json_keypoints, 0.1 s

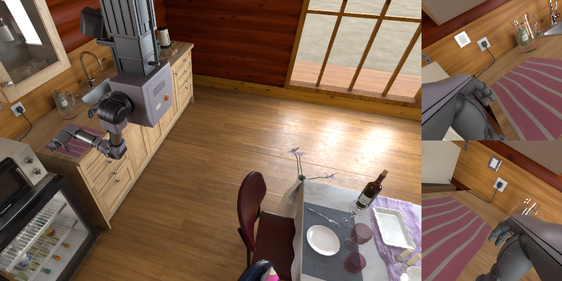R 596 -170 262, 16 14 -98, 97 14 18, 62, tips 15 8 125, 24 86 125, 5 86 125, -14 86 122, -36 86 110. L 588 167 261, 16 -16 -97, -97 14 -18, 62, tips 15 -8 125, 24 -85 126, 5 -85 125, -14 -86 122, -35 -81 111. Base. Camera -678 947 1368, 24 -70 -67, -95 -32 0
{"right": {"points": [576.9, -186.0, 379.1, 556.3, -175.2, 254.4, 636.6, -163.9, 269.3], "thumb": [15.1, 8.2, 124.6], "index": [24.0, 85.7, 125.5], "middle": [5.0, 85.6, 125.3], "ring": [-14.3, 85.8, 121.8], "little": [-36.2, 85.9, 109.8]}, "left": {"points": [569.2, 187.1, 377.8, 548.5, 173.0, 253.5, 628.0, 161.9, 268.3], "thumb": [15.0, -8.5, 124.5], "index": [24.0, -85.1, 125.6], "middle": [5.0, -85.2, 125.3], "ring": [-14.3, -86.1, 121.7], "little": [-35.1, -80.7, 111.2]}, "base": [0.0, 0.0, 0.000]}

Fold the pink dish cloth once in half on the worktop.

{"right": {"points": [630.0, -170.2, 356.8, 600.5, -159.2, 233.9, 682.1, -151.4, 242.7], "thumb": [15.2, 8.6, 124.6], "index": [24.2, 85.8, 125.8], "middle": [5.0, 85.2, 125.3], "ring": [-14.5, 85.7, 121.8], "little": [-35.9, 86.6, 109.2]}, "left": {"points": [620.2, 172.1, 355.4, 590.7, 157.0, 232.9, 672.0, 149.0, 241.9], "thumb": [15.1, -8.0, 124.5], "index": [24.1, -85.3, 125.6], "middle": [5.0, -85.3, 125.3], "ring": [-14.6, -86.0, 121.7], "little": [-36.2, -85.9, 109.1]}, "base": [-0.1, -0.2, 0.000]}
